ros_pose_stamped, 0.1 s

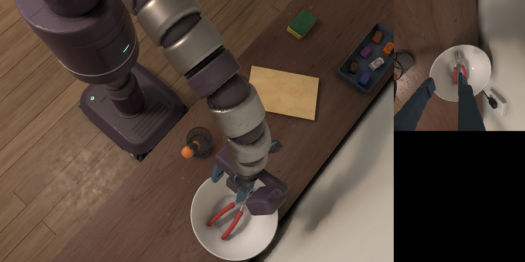R 728 -107 167, 21 -16 -96, 98 -2 22, 70. Camera 675 -233 1036, -17 20 -96, 75 66 1
pose: {position: {x: 0.7276, y: -0.1072, z: 0.1665}, orientation: {x: 0.714, y: 0.687, z: 0.020, w: 0.135}}
gripper: {position: 0.0698}

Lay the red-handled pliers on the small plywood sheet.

pose: {position: {x: 0.7584, y: -0.1264, z: 0.1456}, orientation: {x: 0.723, y: 0.678, z: 0.077, w: 0.111}}
